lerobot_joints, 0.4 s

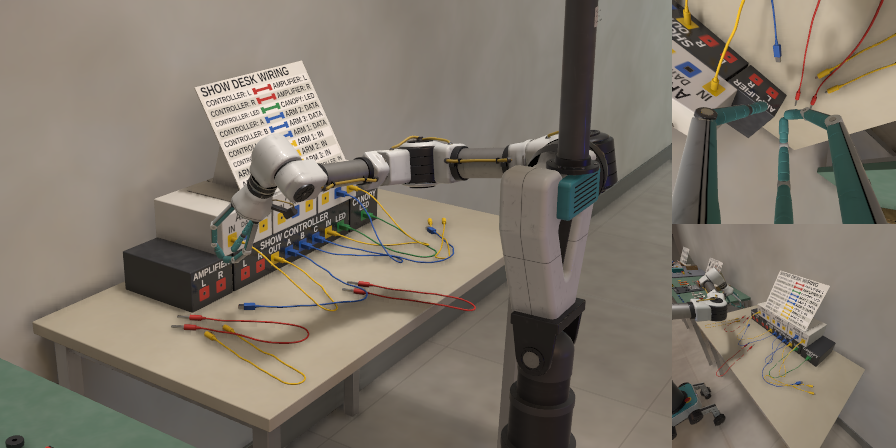R joints 80 8 -82 91 47 -93 -21, 702 105 165, 52 -3 -85, -14 98 -12, 20, tips 0 -35 199, 6 3 200, -6 3 200. Torso joints 351. Base. Camera -577 1500 940, 54 -76 -35, -81 -58 1
{"j1.pos": 80.4, "j2.pos": 7.8, "j3.pos": -81.8, "j4.pos": 91.1, "j5.pos": 46.7, "j6.pos": -93.0, "j7.pos": -20.7, "grip.pos": 11, "thumb_x.pos": 0.0, "thumb_y.pos": -35.2, "thumb_z.pos": 199.1, "index_x.pos": 5.7, "index_y.pos": 3.3, "index_z.pos": 199.8, "middle_x.pos": -6.1, "middle_y.pos": 3.0, "middle_z.pos": 199.6, "t1.pos": 351.5, "forward.pos": 0.0, "left.pos": 0.0, "turn_left.pos": 0.0}

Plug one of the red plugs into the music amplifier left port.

{"j1.pos": 80.1, "j2.pos": 9.4, "j3.pos": -81.3, "j4.pos": 92.5, "j5.pos": 46.8, "j6.pos": -92.8, "j7.pos": -20.8, "grip.pos": 11, "thumb_x.pos": 0.0, "thumb_y.pos": -35.6, "thumb_z.pos": 198.6, "index_x.pos": 5.8, "index_y.pos": 3.1, "index_z.pos": 199.6, "middle_x.pos": -5.3, "middle_y.pos": 2.9, "middle_z.pos": 199.2, "t1.pos": 351.4, "forward.pos": -8.7, "left.pos": 16.1, "turn_left.pos": 0.0}
